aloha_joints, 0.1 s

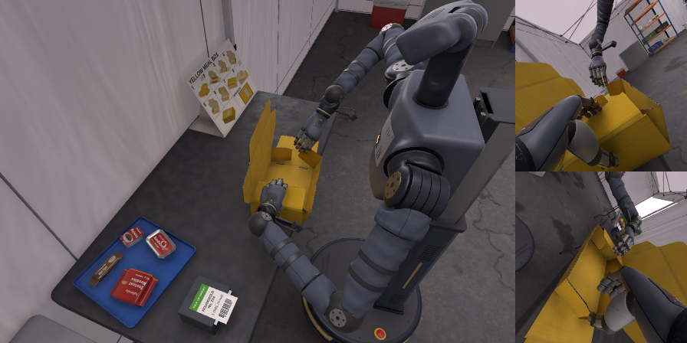R joints 68 87 -105 137 61 -21 -34, 347 -226 872, 39 0 -92, 14 99 6, 42, tips 15 18 124, 21 75 126, 4 76 126, -12 75 122, -28 78 109. L joints 16 36 -35 106 97 -61 -67, 392 41 849, -2 -50 -87, 3 87 -50, 85, tips 15 3 124, 21 -97 125, 4 -97 125, -12 -97 122, -28 -96 106. Torso joints 701. Base. Camera 272 733 1759, 19 -65 -73, -97 -25 -3
[0.281, 0.620, -0.604, 1.853, 1.690, -1.073, -1.164, 0.89, 0.015, 0.003, 0.124, 0.021, -0.097, 0.125, 0.004, -0.097, 0.125, -0.012, -0.097, 0.122, -0.028, -0.096, 0.106, 1.190, 1.526, -1.835, 2.394, 1.071, -0.371, -0.588, 0.44, 0.015, 0.018, 0.124, 0.021, 0.075, 0.126, 0.004, 0.076, 0.126, -0.012, 0.075, 0.122, -0.028, 0.078, 0.109, 0.701, 0.000, 0.000, 0.000]

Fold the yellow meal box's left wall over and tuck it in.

[0.286, 0.621, -0.611, 1.848, 1.678, -1.077, -1.155, 0.73, 0.015, 0.003, 0.124, 0.020, -0.096, 0.125, 0.004, -0.086, 0.125, -0.013, -0.097, 0.122, -0.028, -0.098, 0.106, 1.141, 1.555, -1.854, 2.420, 0.919, -0.350, -0.384, 0.44, 0.015, 0.018, 0.124, 0.020, 0.075, 0.126, 0.004, 0.075, 0.126, -0.012, 0.076, 0.122, -0.028, 0.078, 0.109, 0.700, 0.000, 0.000, 0.000]
